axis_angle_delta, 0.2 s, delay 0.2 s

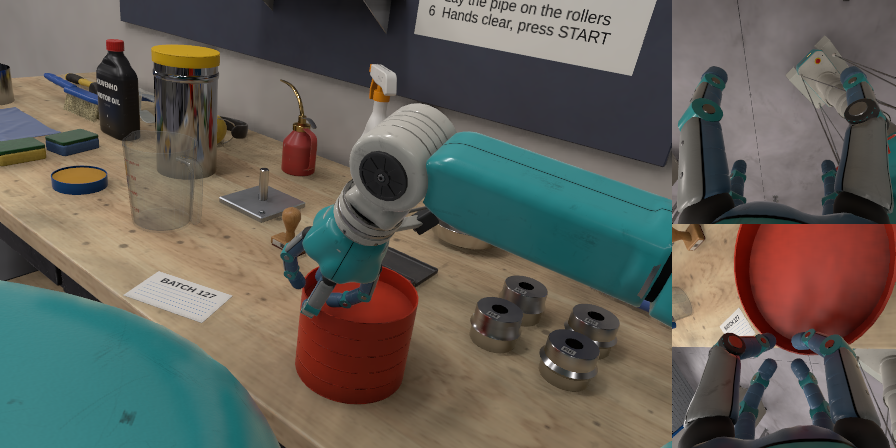R 536 -257 1028, 44 22 -87, -87 35 -35, 26, tips 0 -20 123, 20 0 123, 0 20 123, -20 0 123. L 385 99 1152, 0 0 -100, 0 -100 0, 126, tips 0 73 123, 73 0 123, 0 -73 123, -73 0 123. Camera 23 -197 1348, 90 -13 -42, -9 -99 11

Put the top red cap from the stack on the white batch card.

right position: -0.1 0.0 -1.5; rotation: 0.93 -0.37 0.00 0.5; gripper: 1.6; thumb: 0.0 0.5 0.0; index: -0.6 0.0 0.0; middle: 0.0 -0.5 0.0; ring: 0.5 0.0 0.0
left position: 0.0 0.0 0.0; rotation: 0.00 -0.99 -0.13 0.1
